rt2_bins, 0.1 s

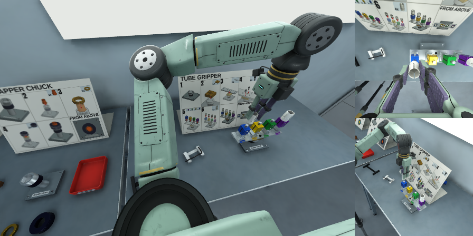R 472 -357 225, -1 1 -100, 2 -100 -1, 25. Base. Head -12 48. Camera 234 -17 540, 65 -14 -74, -21 -98 0

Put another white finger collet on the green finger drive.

0 128 113 128 128 128 127 255 128 128 128 128 128
